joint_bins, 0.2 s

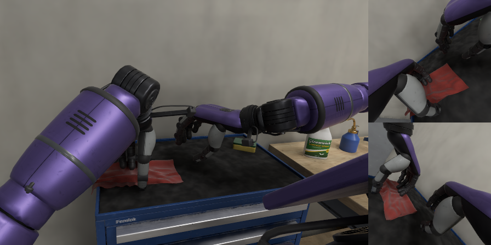R joints 100 6 -97 101 -154 60 -95, 768 274 65, 42 28 -86, 71 50 50, 62, tips 26 38 218, 36 125 219, 7 127 219, -22 127 213, -49 131 191. L joints 48 58 -24 124 54 -95 42, 703 461 26, 1 0 -100, -100 0 -1, 94, tips 26 -19 218, 37 -138 219, 8 -139 219, -22 -139 212, -48 -143 191. Torso joints 390. Camera 12 541 431, 90 -29 -32, -29 -96 5

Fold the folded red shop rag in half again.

128 128 128 128 128 128 128 94 128 128 128 128 128 128 128 128 128 128 128 128 128 128 128 128 128 128 128 128 128 128 127 128 126 127 128 128 128 128 128 129 128 128 128 128 128 128 128
